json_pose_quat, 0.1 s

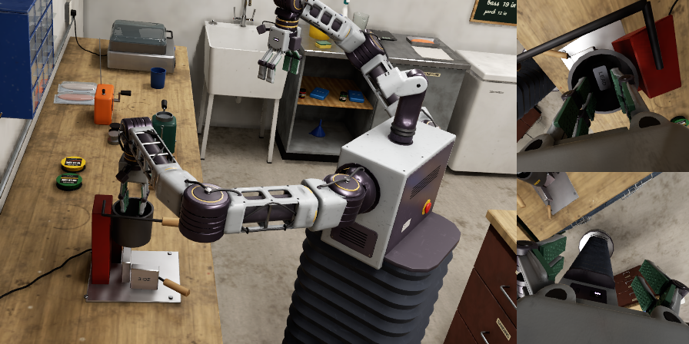R 430 14 615, 0 0 -100, 0 -100 0, 112. L 587 417 264, 0 0 -100, 82 57 0, 37. Camera -470 1454 1231, 47 -74 -49, -79 -59 14
{"right": {"position": [0.430, 0.014, 0.615], "rotation": [0.001, 1.000, 0.000, -0.001], "gripper": 0.112}, "left": {"position": [0.587, 0.417, 0.264], "rotation": [0.002, 0.463, 0.887, -0.002], "gripper": 0.037}}

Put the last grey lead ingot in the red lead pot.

{"right": {"rotation": [0.000, 1.000, 0.000, 0.000]}, "left": {"position": [0.588, 0.417, 0.288], "rotation": [-0.001, 0.463, 0.887, 0.001], "gripper": 0.043}}
